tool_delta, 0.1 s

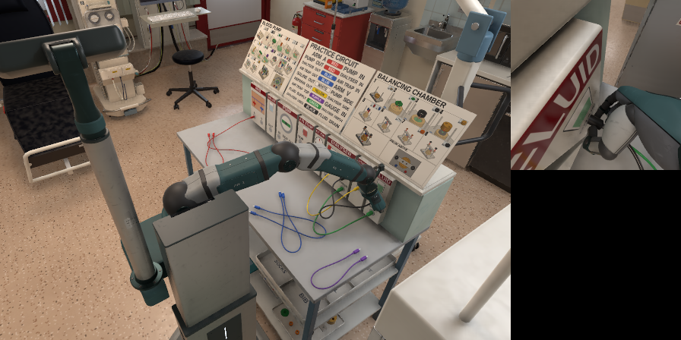R 487 995 987, 11 74 67, 50 54 -68, 9, tips 17 30 107, 18 61 110, 6 45 62. Base. Camera 1978, 0 64 77, 100 0 0

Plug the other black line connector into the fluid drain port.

R499499499500500500514t499491499i499513497m500499506 B500500500
